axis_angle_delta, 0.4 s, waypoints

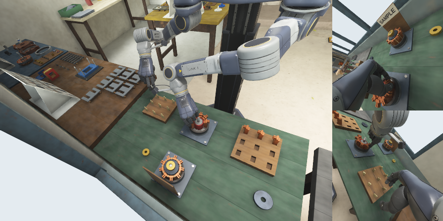R 345 -296 928, 0 0 -100, 87 50 0, 52, tips 15 14 124, 24 81 126, 6 80 125, -10 40 66, -21 39 59. L 454 -34 871, -8 17 -98, -76 -64 -5, 2, tips 15 -35 125, 16 -59 126, 7 -45 62, -10 -43 56, -22 -42 51. Base. Camera 780 165 1441, -46 -45 -77, -53 83 -17

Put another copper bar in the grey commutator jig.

right position: 0.0 0.0 0.0; gripper: 5.2; thumb: 0.0 0.1 0.0; ring: 0.0 0.0 0.0; little: 0.0 0.0 -0.1
left gripper: 0.6; thumb: 0.0 0.3 0.0; index: -0.1 -0.1 0.0; middle: 0.0 0.1 0.7; ring: 0.0 0.2 0.6; little: 0.0 0.1 0.4
base: 0.0 0.0 0.0
